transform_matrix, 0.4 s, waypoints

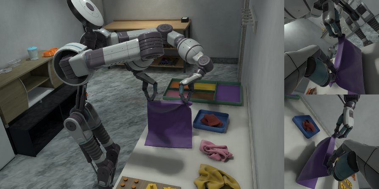R 416 -26 256, 1 -42 -91, 98 -16 8, 0, tips 24 51 152, 34 72 155, 5 68 153. L 650 -34 257, 0 -42 -91, 87 46 -21, 0, tips 23 -50 152, 31 -72 155, 5 -68 154. Base. Camera 716 -1452 1024, -21 87 -45, 98 20 -7
right matrix: 0.177 0.984 0.005 0.416 0.894 -0.159 -0.420 -0.026 -0.412 0.079 -0.908 0.256; gripper: 0.000; thumb: 0.024 0.051 0.152; index: 0.034 0.072 0.155; middle: 0.005 0.068 0.153
left matrix: -0.501 0.866 0.002 0.650 0.786 0.456 -0.418 -0.034 -0.363 -0.208 -0.908 0.257; gripper: 0.000; thumb: 0.023 -0.050 0.152; index: 0.031 -0.072 0.155; middle: 0.005 -0.068 0.154
base: 0.000 0.000 0.000

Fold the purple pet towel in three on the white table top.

right matrix: 0.173 0.985 -0.004 0.415 0.833 -0.149 -0.533 -0.078 -0.526 0.089 -0.846 0.236; thumb: 0.025 0.077 0.140; index: 0.029 0.049 0.145; middle: 0.006 0.061 0.150
left matrix: -0.499 0.866 0.002 0.651 0.733 0.424 -0.532 -0.085 -0.462 -0.264 -0.847 0.235; thumb: 0.025 -0.077 0.140; index: 0.029 -0.049 0.146; middle: 0.006 -0.059 0.150
